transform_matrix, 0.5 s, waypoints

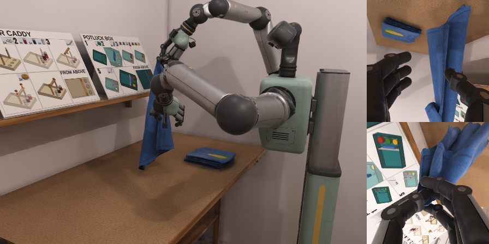R 550 66 1304, 62 6 -78, -74 39 -56, 0, tips 0 -5 144, 23 -1 144, 0 11 149, -23 -5 144. L 457 214 1092, 21 -76 -62, 96 26 0, 51, tips 0 35 145, 23 -34 147, 0 -34 147, -23 -33 147. Base. Camera -13 1365 1363, 33 -92 -22, -94 -34 4
right matrix: -0.272 -0.735 0.621 0.550 -0.920 0.387 0.056 0.066 -0.282 -0.556 -0.782 1.304; gripper: 0.000; thumb: 0.000 -0.005 0.144; index: 0.023 -0.001 0.144; middle: 0.000 0.011 0.149; ring: -0.023 -0.005 0.144
left matrix: -0.164 0.965 0.206 0.457 0.593 0.264 -0.761 0.214 -0.788 -0.003 -0.616 1.092; gripper: 0.051; thumb: 0.000 0.035 0.145; index: 0.023 -0.034 0.147; middle: 0.000 -0.034 0.147; ring: -0.023 -0.033 0.147
base: 0.000 0.000 0.000

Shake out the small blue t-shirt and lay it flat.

right matrix: -0.009 -0.790 0.613 0.551 -0.998 0.040 0.038 0.063 -0.055 -0.612 -0.789 1.303; thumb: 0.000 0.007 0.138; index: 0.023 -0.002 0.143; middle: 0.000 -0.004 0.143; ring: -0.023 -0.005 0.143
left matrix: -0.161 0.968 0.195 0.457 0.596 0.252 -0.762 0.215 -0.786 -0.007 -0.618 1.092
